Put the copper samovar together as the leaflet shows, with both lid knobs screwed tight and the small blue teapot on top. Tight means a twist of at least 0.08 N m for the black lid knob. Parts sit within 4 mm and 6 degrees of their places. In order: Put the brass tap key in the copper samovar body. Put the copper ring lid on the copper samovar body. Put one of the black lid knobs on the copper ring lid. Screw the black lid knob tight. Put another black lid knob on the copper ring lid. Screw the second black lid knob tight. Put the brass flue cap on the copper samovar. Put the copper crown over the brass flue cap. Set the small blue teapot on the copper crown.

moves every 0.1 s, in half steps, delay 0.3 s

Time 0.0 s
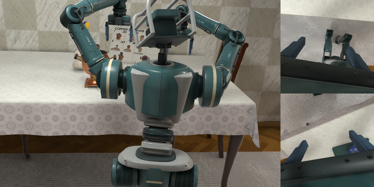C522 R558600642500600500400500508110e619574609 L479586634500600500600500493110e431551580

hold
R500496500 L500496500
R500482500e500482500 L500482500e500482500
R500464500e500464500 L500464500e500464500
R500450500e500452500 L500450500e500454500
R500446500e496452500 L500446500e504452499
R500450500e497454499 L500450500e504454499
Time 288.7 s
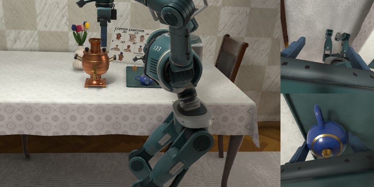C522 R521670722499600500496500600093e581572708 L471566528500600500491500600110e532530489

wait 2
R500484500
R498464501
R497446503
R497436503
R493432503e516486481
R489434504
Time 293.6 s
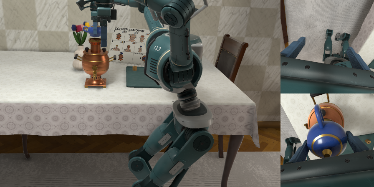C522 R438592715499600500492500600093e513545706 L471566528500600500491500600110e532530489

R500504494
R500506494
R502510495
R503512497
R501510497
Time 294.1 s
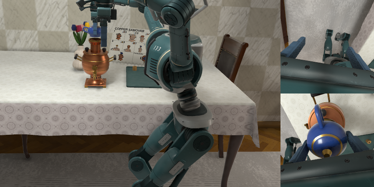C522 R438593714499600500492500600093e513545706 L471566528500600500491500600110e532530489

R500508500
R500506500
R502504499
R502502499
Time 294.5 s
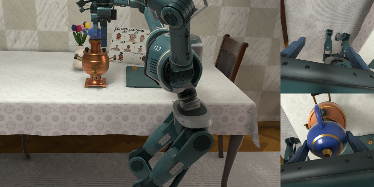C522 R439595713499600500492500600093e513546706 L471566528500600500491500600110e532530489

hold
hold
hold
hold
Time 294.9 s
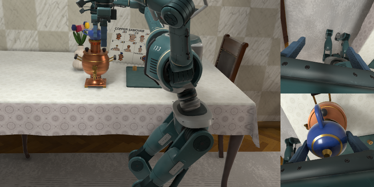C522 R439596713499600500492500600093e514546707 L471566528500600500491500600110e532530489

R498500501
R498502501
R498504501
R498504501
hold
R500502500
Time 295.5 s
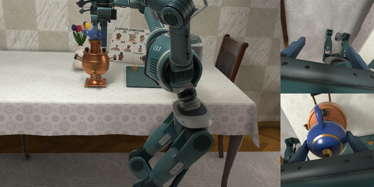C522 R438597713499600500492500600093e513546707 L471566528500600500491500600110e532530489

R500504500
R500506500
hold
R500504500
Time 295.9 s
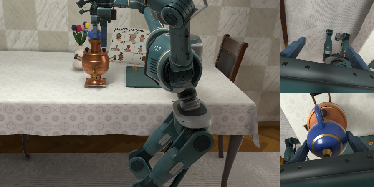C522 R438598713499600500492500600093e513547707 L471566528500600500491500600110e532530489

hold
R500502500
R500504500
R500506500
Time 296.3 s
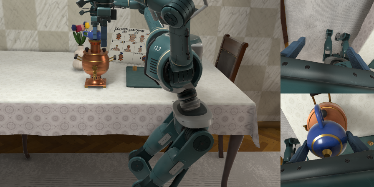C522 R438599713499600500492500600093e513547707 L471566528500600500491500600110e532530489

R500498500
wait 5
R500500500
hold
R502500499
R502502499
hold
R500502500
hold
hold
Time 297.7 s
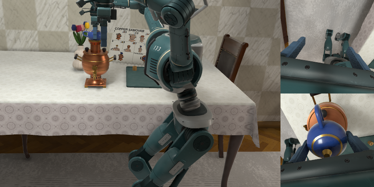C522 R438599713499600500492500600093e513547707 L471566528500600500491500600110e532530489

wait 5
R500498500
hold
hold
hold
R500500500500500500517
R500502500
hold
hold
hold
hold
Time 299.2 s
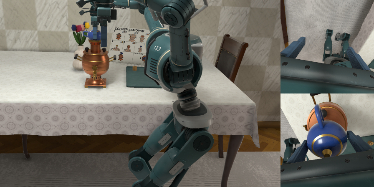C522 R438599713499600500492500600105e513547707 L471566528500600500491500600110e532530489

R503490501
R503478501
R500464500
R500458500
R501458502
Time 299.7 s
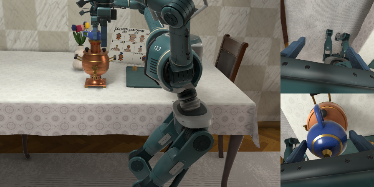C522 R438598713500600500492500600110e513547707 L471566528500600500491500600110e532530489

R503458503
R506458500
R507458497
R506468498
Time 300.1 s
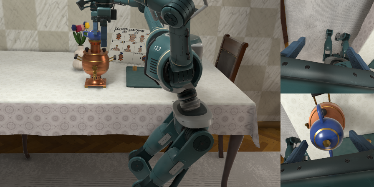C522 R439590714499600500492500600110e513545705 L471566528500600500491500600110e532530489

R504478500
hold
R503496501
hold
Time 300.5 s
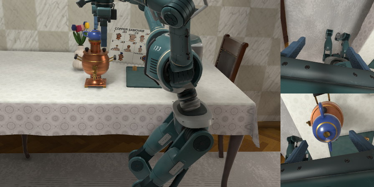C522 R440582713499600500492500600110e513542703 L471566528500600500491500600110e532530489

hold
R522502507
R547502512
R572502515
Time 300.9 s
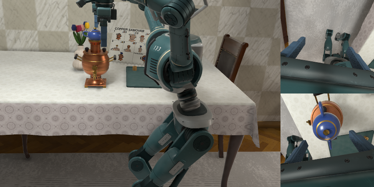C522 R440581714499600500492500600110e513542703 L471566528500600500491500600110e532530489

R584500517
R590498521e585516525
R591496525e585510514
R590500527e582502502
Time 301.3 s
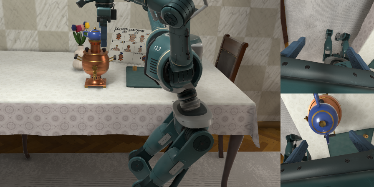C522 R449581716499600500492500600110e522543707 L471566528500600500491500600110e532530489

R587508531e580502495
R579518538501496497500
R572528547499492498500
R567538551499488498500
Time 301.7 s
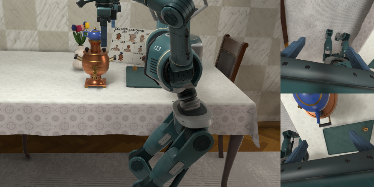C522 R467581720499600500492500600110e540546711 L471566528500600500491500600110e532530489

R565542552500490500500
R565542552502490499500
R564540555502490499500
R566542554501490497500
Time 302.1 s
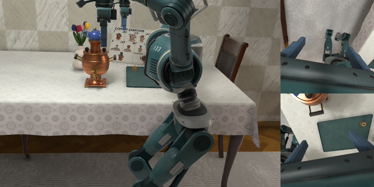C522 R482587729499600499487500599110e553551712 L471566528500600500491500600110e532530489

R566544554499490498500
R567542551500490500500
R567542551502490499500
R565542552502490499500
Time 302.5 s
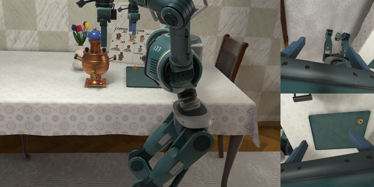C522 R496595740499600500480500598110e564558712 L471566528500600500491500600110e532530489

R565542556502490499500
R567542558500490500500
R565538552500490500500
R550530541502492499500
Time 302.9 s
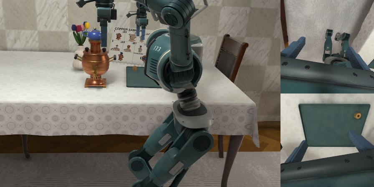C522 R510605751499600500472500596110e572562710 L471566528500600500491500600110e532530489

R532522528502494499500
R517512515
hold
hold
